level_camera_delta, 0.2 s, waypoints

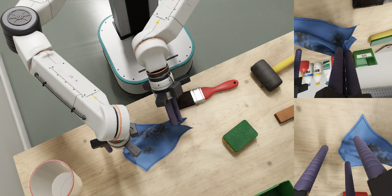R -129 1015 236, 0 100 0, 20 0 98, 71. L 33 969 301, 28 76 -59, 90 0 43, 9. Camera 1958, -5 93 36, 100 5 0

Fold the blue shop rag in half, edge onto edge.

R502512494500496500486 L500500500500500500496
